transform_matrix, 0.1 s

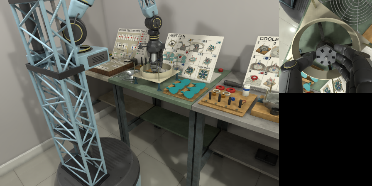R 449 -246 909, 2 0 -100, 90 43 2, 55, tips 0 -39 176, 30 33 178, 0 40 178, -30 34 177. Camera -541 -923 1322, 68 58 -45, 61 -79 -8
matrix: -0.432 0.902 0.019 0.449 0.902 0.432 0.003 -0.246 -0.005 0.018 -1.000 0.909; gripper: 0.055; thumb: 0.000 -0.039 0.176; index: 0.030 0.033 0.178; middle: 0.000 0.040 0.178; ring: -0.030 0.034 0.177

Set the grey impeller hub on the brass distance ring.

matrix: -0.432 0.902 0.020 0.450 0.902 0.432 0.002 -0.246 -0.006 0.019 -1.000 0.907; gripper: 0.040; thumb: 0.000 -0.034 0.175; middle: 0.000 0.032 0.177
